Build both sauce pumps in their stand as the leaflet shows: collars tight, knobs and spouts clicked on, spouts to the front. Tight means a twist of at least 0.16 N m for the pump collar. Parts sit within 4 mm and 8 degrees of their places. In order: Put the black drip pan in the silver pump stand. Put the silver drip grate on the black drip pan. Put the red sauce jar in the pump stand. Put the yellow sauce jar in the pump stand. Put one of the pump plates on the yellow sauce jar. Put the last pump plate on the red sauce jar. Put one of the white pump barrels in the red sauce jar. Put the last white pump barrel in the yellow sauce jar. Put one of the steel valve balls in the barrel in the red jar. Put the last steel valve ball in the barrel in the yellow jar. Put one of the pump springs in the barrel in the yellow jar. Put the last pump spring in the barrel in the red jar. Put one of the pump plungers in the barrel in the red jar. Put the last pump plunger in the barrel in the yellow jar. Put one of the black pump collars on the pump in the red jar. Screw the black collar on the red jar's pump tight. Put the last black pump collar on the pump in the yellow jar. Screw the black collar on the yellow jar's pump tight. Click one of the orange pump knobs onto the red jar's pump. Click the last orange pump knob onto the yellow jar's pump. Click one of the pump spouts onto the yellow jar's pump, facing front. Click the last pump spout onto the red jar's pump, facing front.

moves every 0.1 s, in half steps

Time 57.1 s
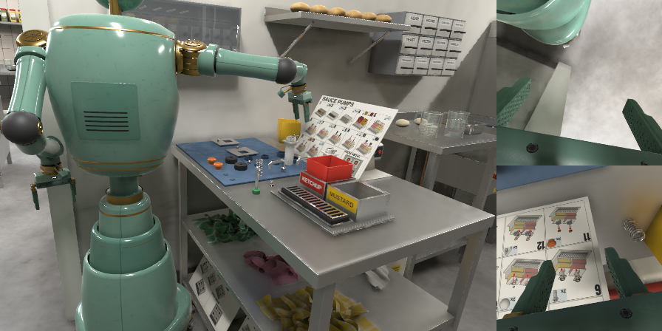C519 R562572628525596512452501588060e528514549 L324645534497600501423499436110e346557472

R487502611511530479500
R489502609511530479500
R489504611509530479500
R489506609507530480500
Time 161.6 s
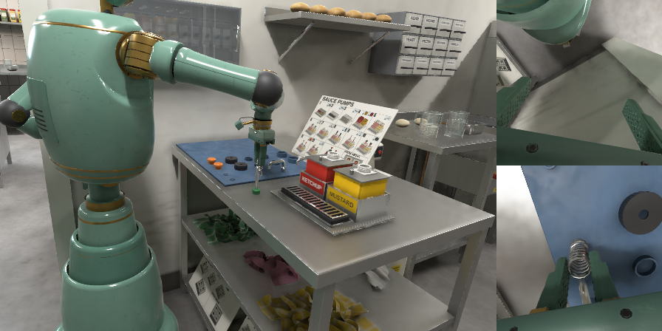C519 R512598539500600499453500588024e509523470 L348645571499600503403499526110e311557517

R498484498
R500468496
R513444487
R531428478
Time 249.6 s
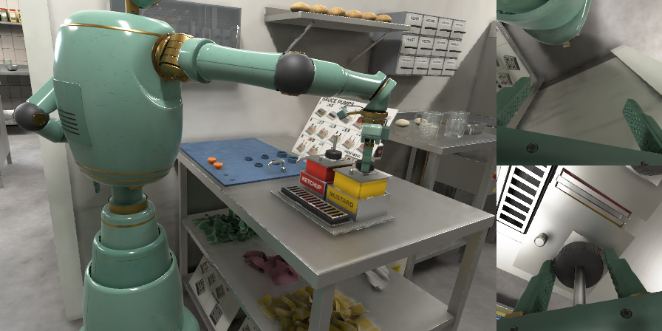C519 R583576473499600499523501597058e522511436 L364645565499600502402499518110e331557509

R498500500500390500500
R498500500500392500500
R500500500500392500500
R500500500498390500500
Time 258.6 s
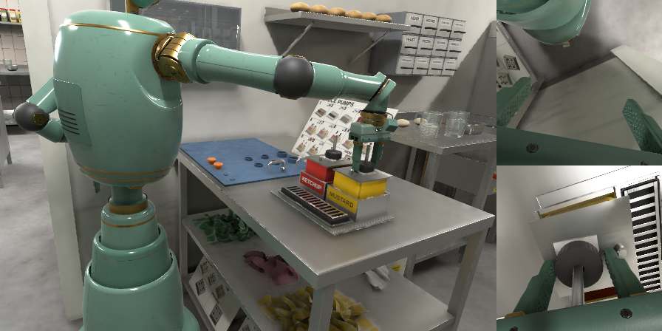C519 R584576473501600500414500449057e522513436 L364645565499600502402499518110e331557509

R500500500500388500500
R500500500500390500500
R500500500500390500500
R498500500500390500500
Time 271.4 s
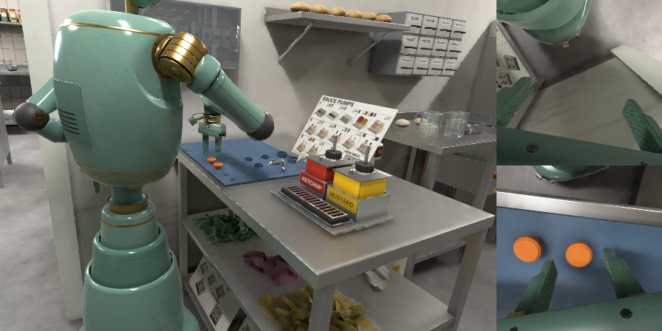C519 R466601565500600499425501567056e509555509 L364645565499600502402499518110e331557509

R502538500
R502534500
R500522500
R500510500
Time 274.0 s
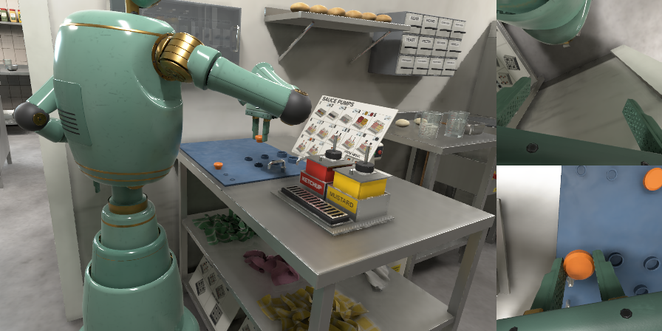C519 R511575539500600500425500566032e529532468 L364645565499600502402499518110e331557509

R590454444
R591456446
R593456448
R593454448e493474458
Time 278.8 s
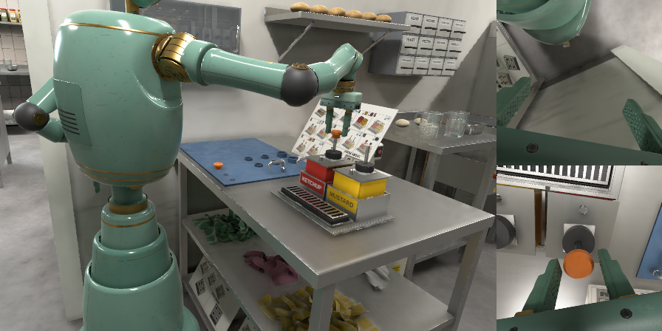C519 R568558502500600499425501567044e526518445 L364645565499600502402499518110e331557509

R488450507
R475440514500496502504
R446466528500492502500
R419502544500488500500
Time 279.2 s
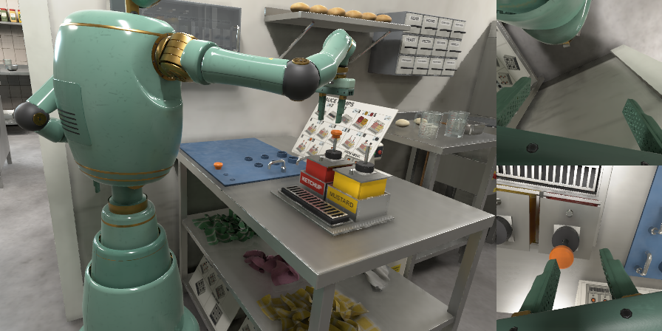C519 R562549505500600500424500565048e526515446 L364645565499600502402499518110e331557509

R407524548500484500500
R405528549500484502500
R407532546500486502500
R407534546500486502500
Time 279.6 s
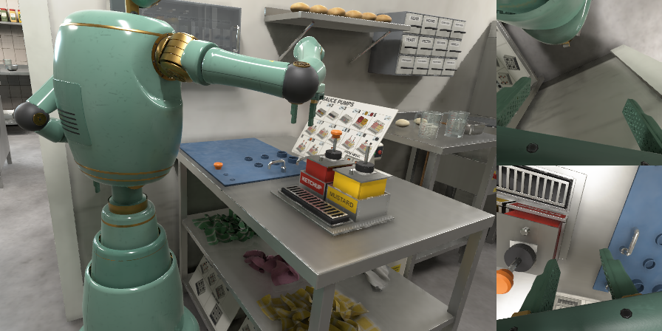C519 R541556516501600499417501555048e527516447 L364645565499600502402499518110e331557509

R407538546500484502500
R409540548500484502505
R411542546500486502500e507544548
R413544546500486502500e506546552
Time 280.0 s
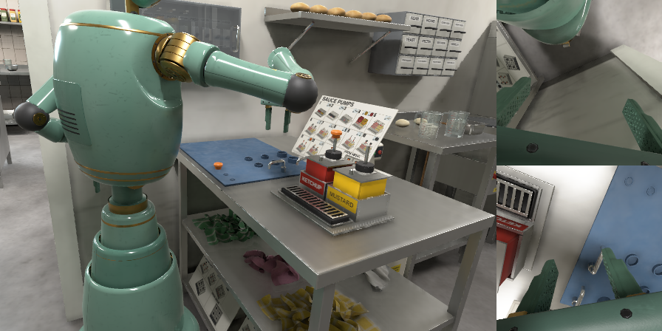C519 R522564526500600499411501546053e528523454 L364645565499600502402499518110e331557509

R413548546500486500500e504546558
R415550548500486500500e502546564
R415550546500488502500e496552566
R417550544500488502500
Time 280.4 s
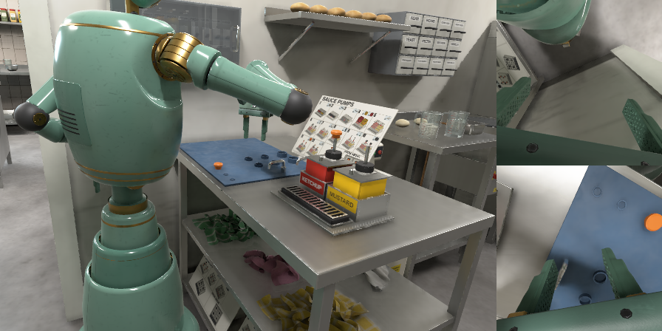C519 R504575535500600498407501537053e529533468 L364645565499600502402498518110e331557509

R417554544502486500500
R417556544502486500504
R417558544500488502500e468560566
R421558541500488502500e460562561
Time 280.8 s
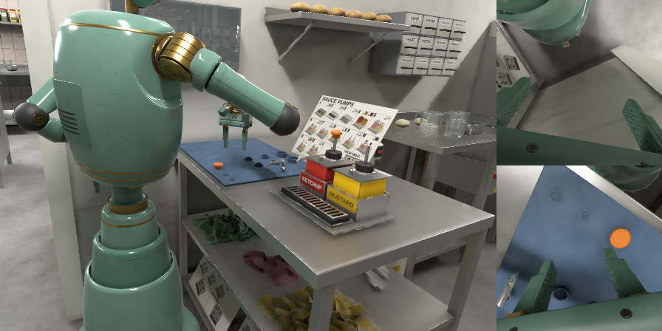C519 R487587544500600498404500528057e524544483 L364645565499600502402499518110e331557509

R424556539502488500500e456560555
R432552535502488500500e455554547
R450540525500492500500
R469526516500496500503
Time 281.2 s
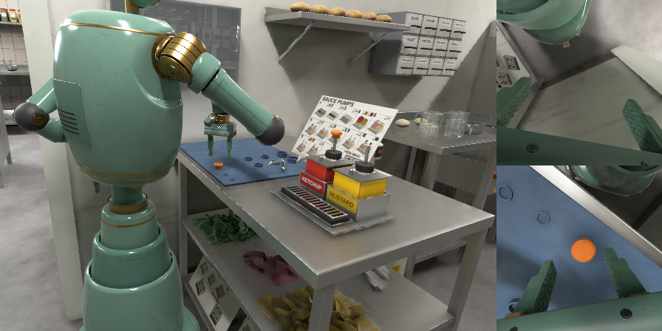C519 R474597551500600498402501521057e515555493 L364645565499600502402499518110e331557509

R486512507502498500500
R496504502502498502495
R500500500
R500500500500500500500
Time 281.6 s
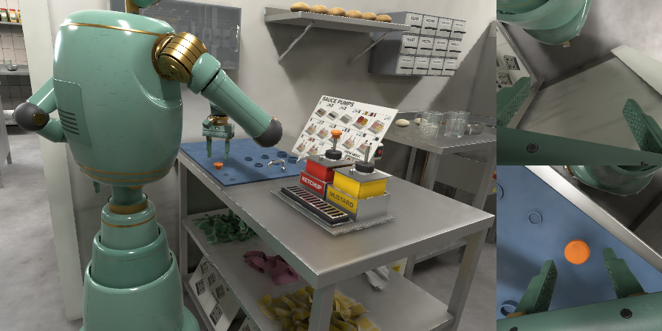C519 R473598551500600499402500520056e514557494 L364645565499600502402499518110e331557509

hold
hold
hold
R502508498
R504518498
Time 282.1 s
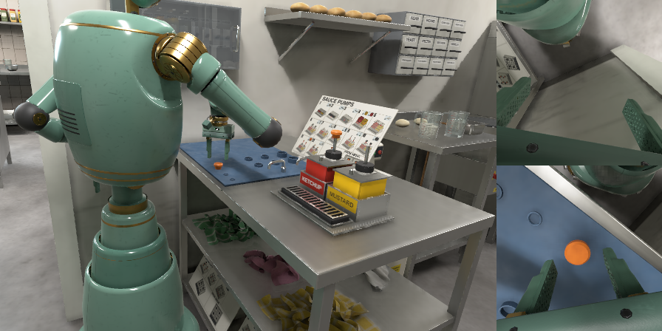C519 R473599551500600499402500520056e514557494 L364645565499600502402499518110e331557509

R504532498
R504538498
R500532498
R500522500e485518489
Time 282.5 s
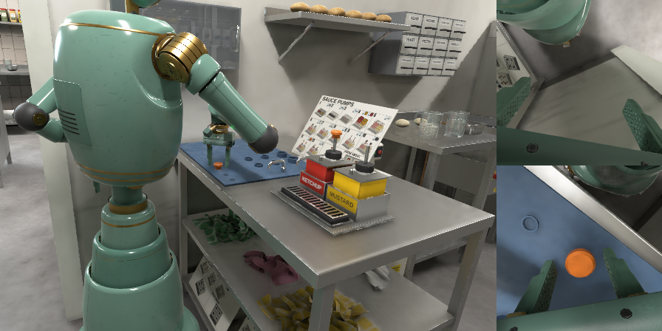C519 R474606551500600499402500520056e511561490 L364645565499600502402499518110e331557509

hold
hold
hold
R500500500500500500460
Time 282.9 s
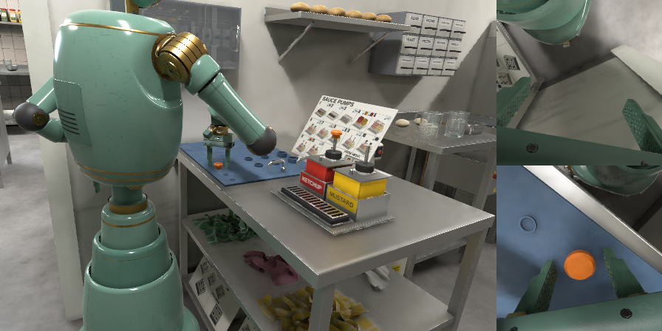C519 R474607551500600499402500520053e510562490 L364645565499600502402499518110e331557509

R500500500500500500460
R500500500500500500462
hold
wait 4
R500484500
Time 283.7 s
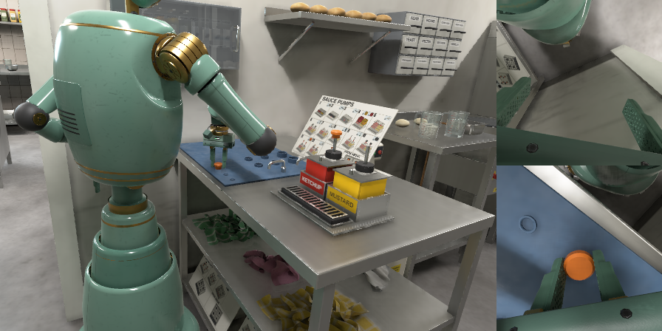C519 R474607551500600499402500520032e510562490 L364645565499600502402499518110e331557509

R504468498
R519452487500504500500
R538444473500508500500
R559446458500514500500e543454453
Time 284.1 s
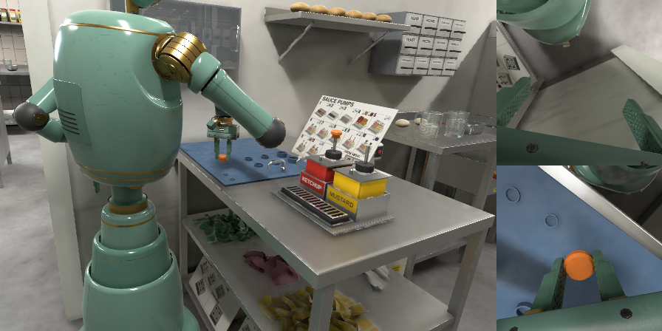C519 R480596548500600500403500524032e516556488 L364645565499600502402499518110e331557509

R575456447498518500500e539456429
R582462442498520500500
R586462442500520500500
R586460442500520500500
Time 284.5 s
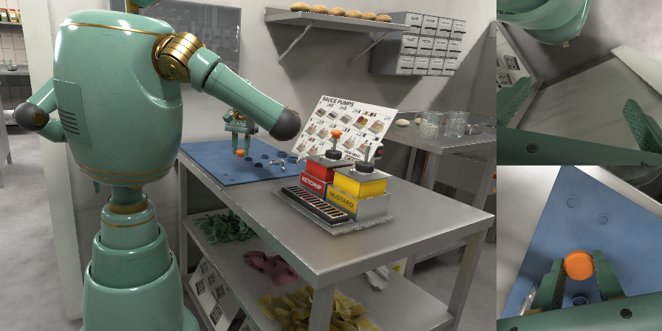C519 R497588536500600500407500538032e523546472 L364645565499600502402499518110e331557509

R582460440498520500500
R582460438498520500500e506444417
R586462438500518498500
R588464438500518498500
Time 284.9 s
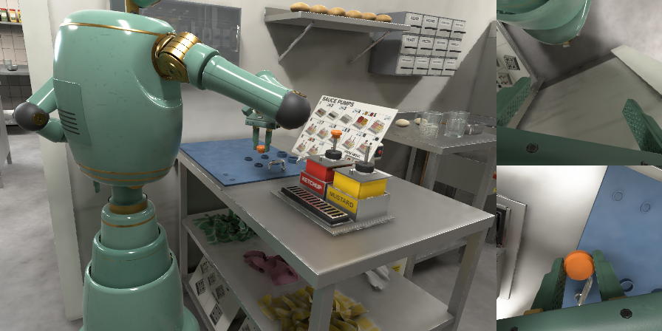C519 R515580523500600500413500550032e525533454 L364645565499600502402499518110e331557509

R588462438498520500500
R586458440498520500500
R584456440500520498500
R582458440500520498500
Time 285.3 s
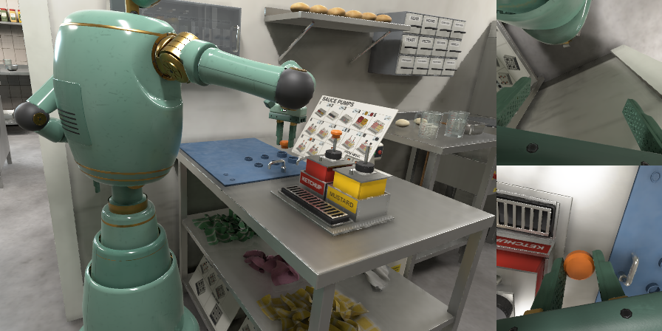C519 R533571510500600499422500562032e523519440 L364645565499600502402499518110e331557509

R584460440500520500500
R586460442500518500500
R586460440498518498500
R586460438498520498500
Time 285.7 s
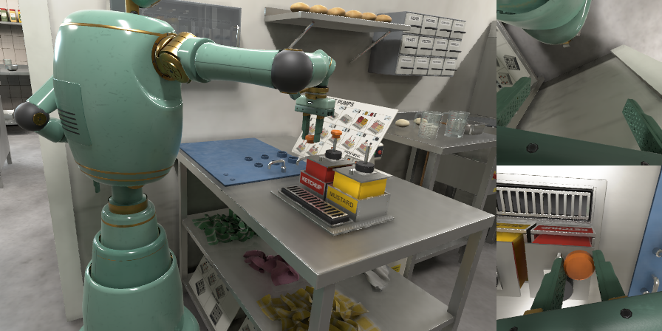C519 R551563498500600499431500572032e520510433 L364645565499600502402499518110e331557509

R586462440500520500500
R586462442500520500500
R586462442498520498500
R586462440498518498500
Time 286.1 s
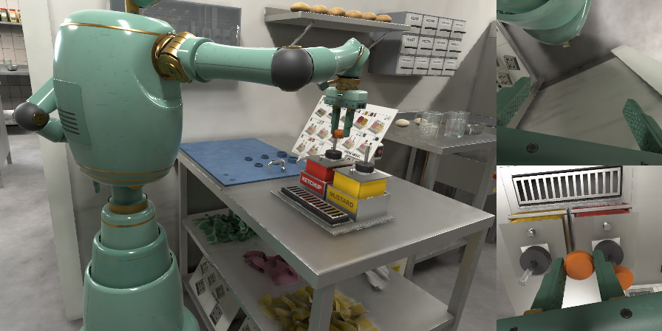C519 R569555485499600500442500582032e520508433 L364645565499600502402499518110e331557509

R584464440498518498500
R577474447498518498500
R563490458498516498500
R540510473498510498500
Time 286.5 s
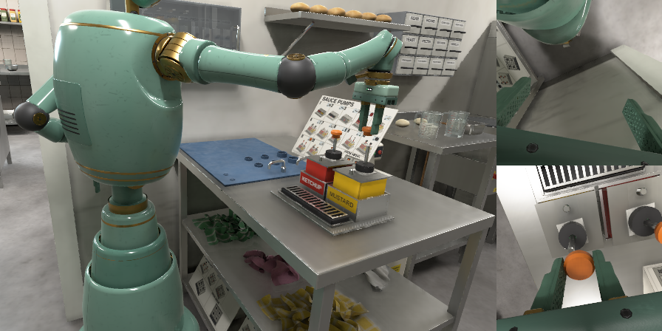C519 R584551475499600500452500588032e523512439 L364645565499600502402499518110e331557509

R517522489
R504518498
hold
hold
hold
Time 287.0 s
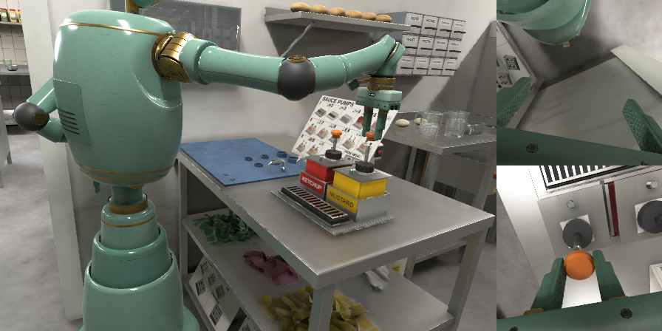C519 R585554474500600499453501588032e524514440 L364645565499600502402499518110e331557509

R494502498
R492506495
R491510493
R494514494
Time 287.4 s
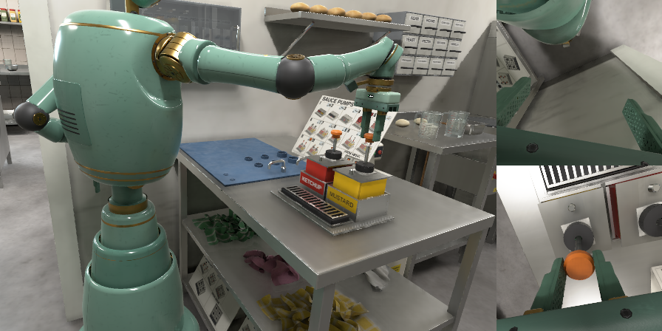C519 R584555473500600499453501588032e522513438 L364645565499600502402499518110e331557509

R496516498
R498516500
R498516500
R500514500
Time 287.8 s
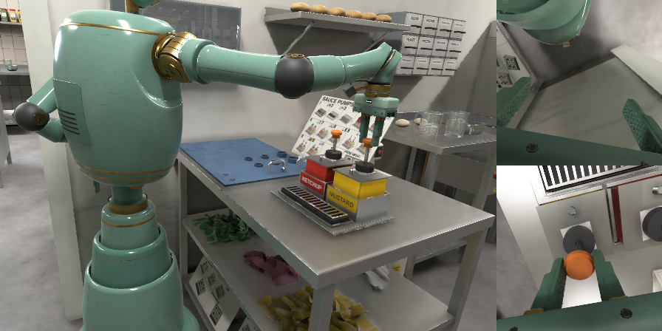C519 R583559473500600499453501588032e522512436 L364645565499600502402499518110e331557509

R500514500
R500514500
hold
hold
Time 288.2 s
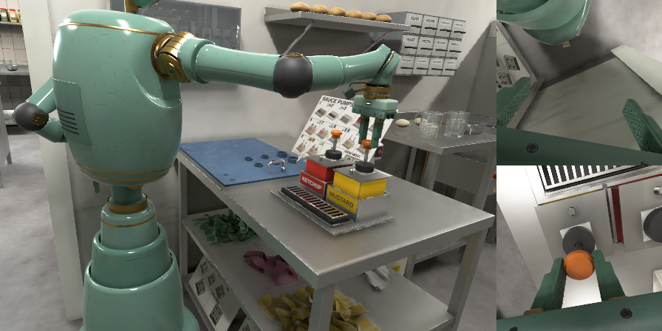C519 R583559473500600499453501588032e522512436 L364646565499600502402499518110e331557509

R502510498
R502506496
R502504496
hold
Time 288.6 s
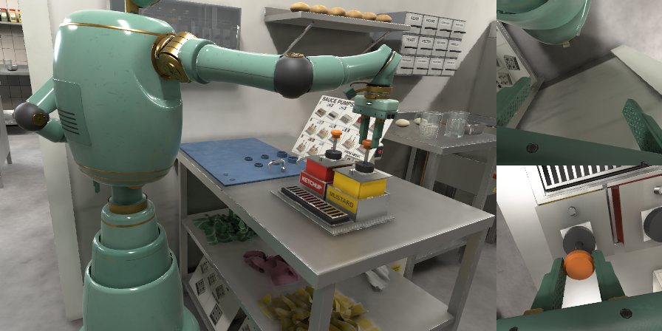C519 R583559473500600500453500588032e522512436 L364645565499600502402499518110e331557509

hold
R500500500500500500500
hold
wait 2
R500500500500500500514
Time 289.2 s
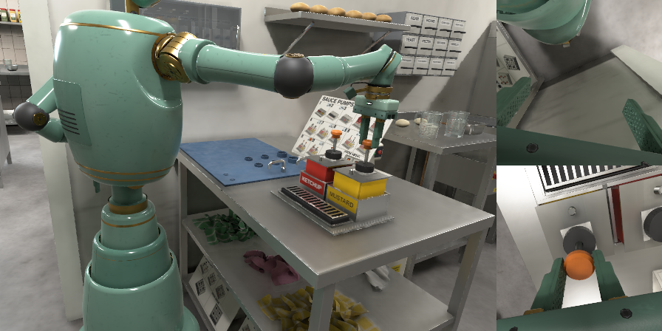C519 R583559473499600500453500588032e522512436 L364645565499600502402499518110e331557509

R500500500500500500512
hold
hold
hold
hold
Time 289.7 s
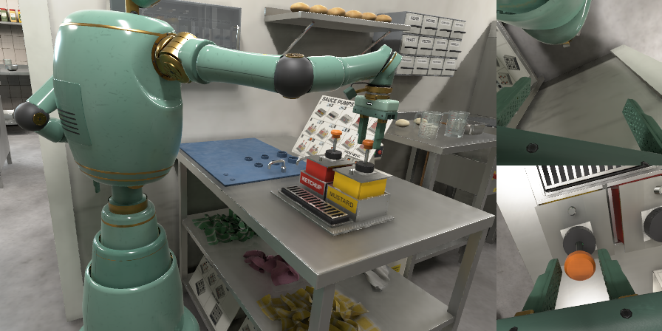C519 R583559473499600500453500588044e522512436 L364645565499600502402499518110e331557509

R500484498498500500500
R496468500
R489446515
R478434534500500498500
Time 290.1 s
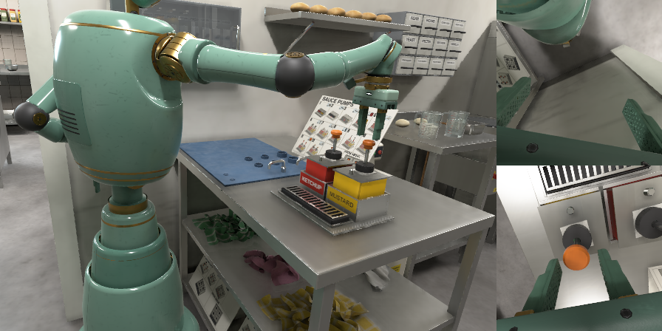C519 R582551475500600499453500588044e522512437 L364645565499600502402499518110e331557509

R462452563
R448482584502500498503
R442500596
R443504598502500498496
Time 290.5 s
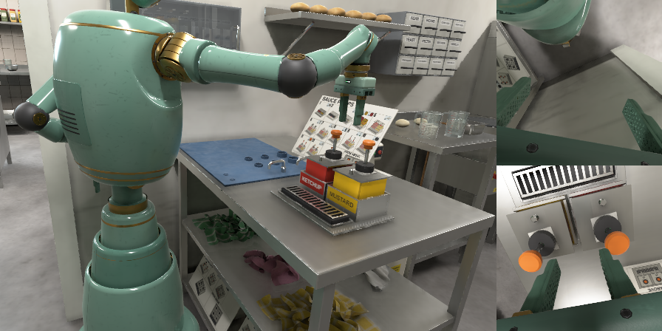C519 R571547492502600500453501588046e524512440 L364645565499600502402498518110e331557509

R443508600
R441514598
R440520596502500500500
R442526596502500498500
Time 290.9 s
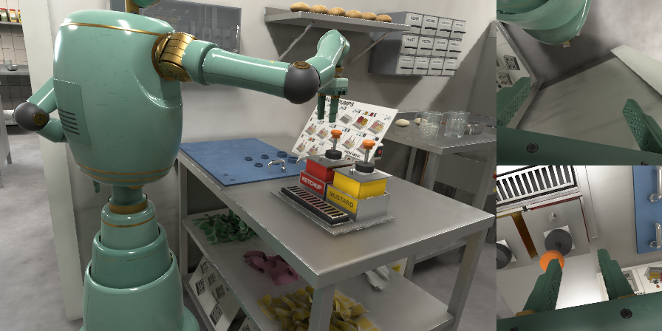C519 R561550509503600500453501588043e527517448 L364645565499600502402498518110e331557509

R442534596502500498500
R443538598502500498503e512540565
R444542594e509544568
R444544590502500498500
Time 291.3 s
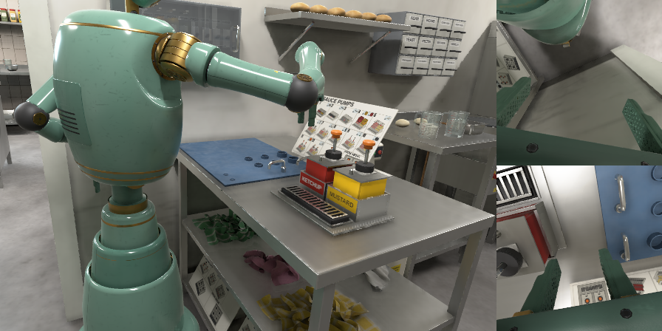C519 R548559532505600501453502588046e530524462 L364645565499600502402499518110e331557509

R446548586502500498496
R449554582504500498500
R460574567e484560555
R473592552502500498500
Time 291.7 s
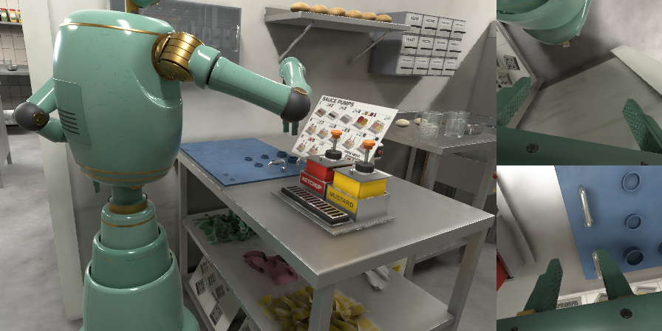C519 R538572548506600502453501588042e529533476 L364645565499600502402499518110e331557509

R486602531
R493598517
R496574504
R498548500
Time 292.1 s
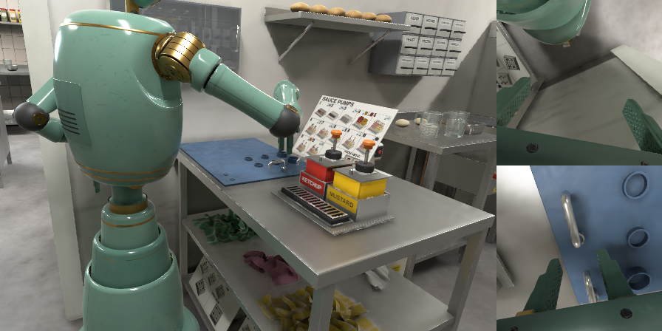C519 R536590551507600502453501589042e524545479 L364645565499600502402499518110e331557509

R500522498
hold
hold
hold
R500500500
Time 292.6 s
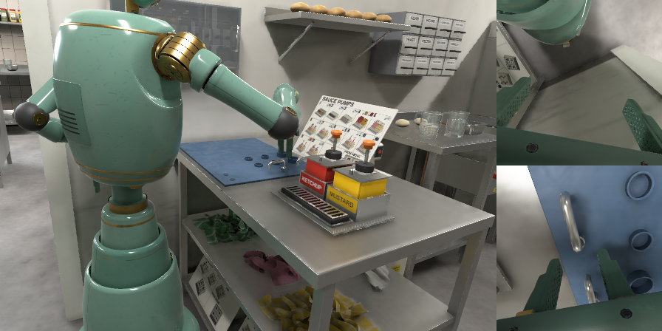C519 R536592551507600502453501588042e523547479 L364645565499600502402499518110e331557509

R500506500
R500514498500498502500e492514497
R500526496
R498540496
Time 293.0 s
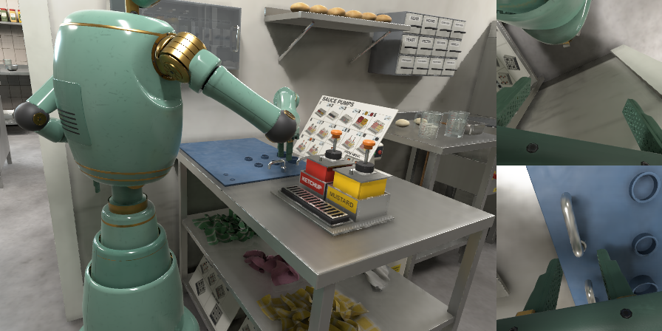C519 R536596551506600502453501588042e521549479 L364645565499600502402499518110e331557509

R500546498
R500548498
R500540500
R500528500
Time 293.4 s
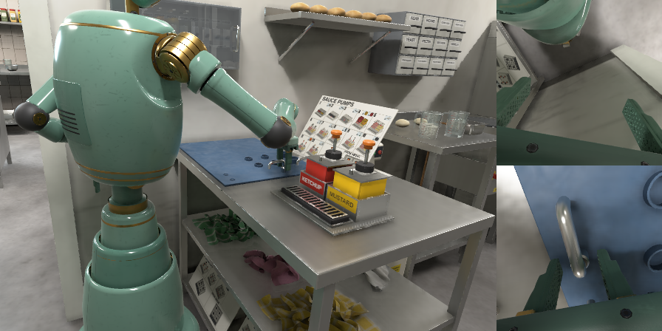C519 R536605551506600502453501588042e519553478 L364645565499600502402499518110e331557509

R500516500
hold
hold
hold
R500500498500500500460
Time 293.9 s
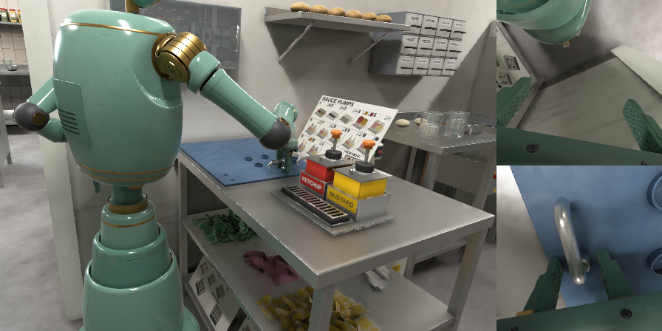C519 R536607551506600502453501588042e518554478 L364645565499600502402499518110e331557509

R500500498500500500460
R500500500500500500465
hold
hold
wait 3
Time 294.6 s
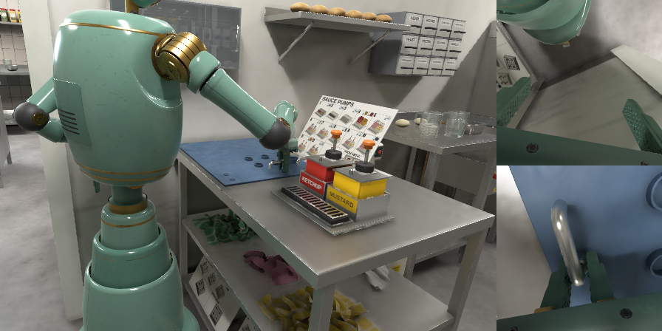C519 R536607551506600502453501588019e518554478 L364645565499600502402499518110e331557509

R502482500
R502460498
R503432486
R504416466
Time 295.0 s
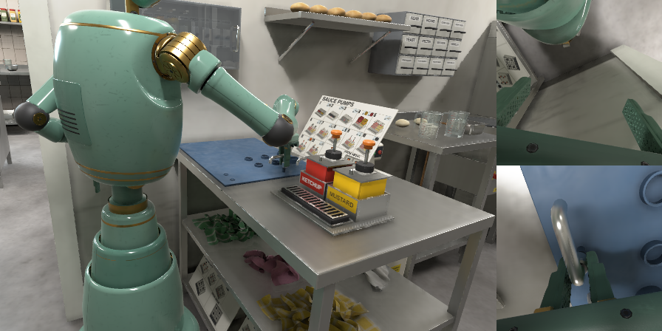C519 R537599549506600503453501588019e520550477 L364645565499600502402499518110e331557509

R506418437
R510432413
R515442401498500504500e510448409
R519446398e502446410
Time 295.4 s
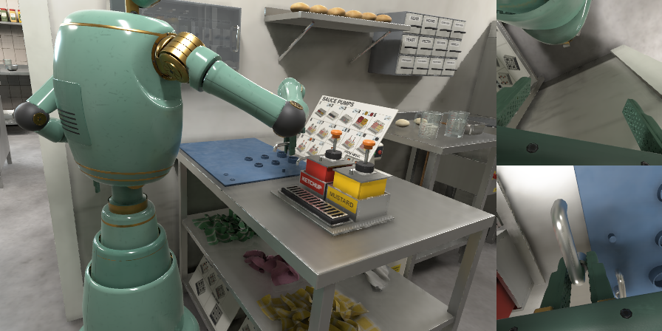C519 R538586536507600503453501588019e525540461 L364645565499600502402499518110e331557509

R525450400496500504500
R529452400496500504500
R533454398
R535456395498500504500
